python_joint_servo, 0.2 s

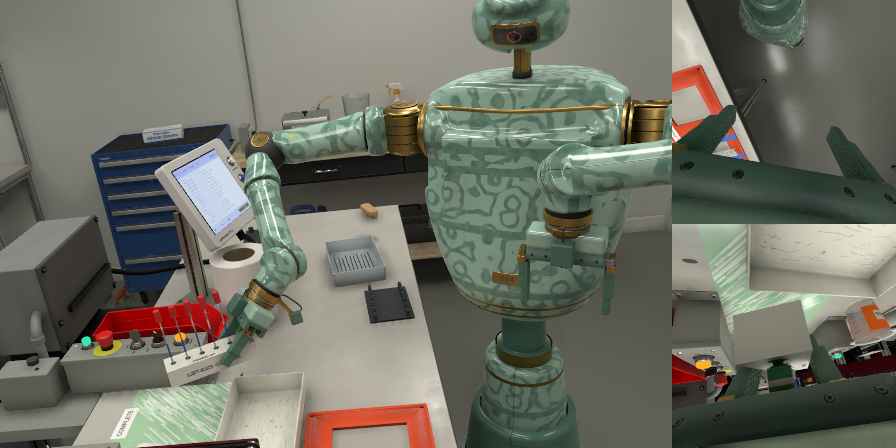R joints 88 69 -124 108 42 -72 131, 469 -472 129, 56 -43 -71, 61 79 0, 50. L joints 106 39 -103 130 -113 96 -120, 322 133 273, 0 0 -100, 0 100 0, 110. Torso joints 490. Base. Camera 1198 265 769, -79 -48 -37, -48 87 -11
right.servo_j([1.538, 1.204, -2.157, 1.889, 0.737, -1.257, 2.294])
right.gripper.move(0.050)
left.servo_j([1.849, 0.687, -1.798, 2.263, -1.974, 1.673, -2.101])
left.gripper.move(0.110)
torso.move(0.490)
base.move(0.000, 0.000, 0.000)

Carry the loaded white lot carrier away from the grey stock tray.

right.servo_j([1.518, 1.102, -2.111, 1.702, 0.869, -1.296, 2.346])
right.gripper.move(0.040)
left.servo_j([1.847, 0.690, -1.799, 2.265, -1.975, 1.671, -2.101])
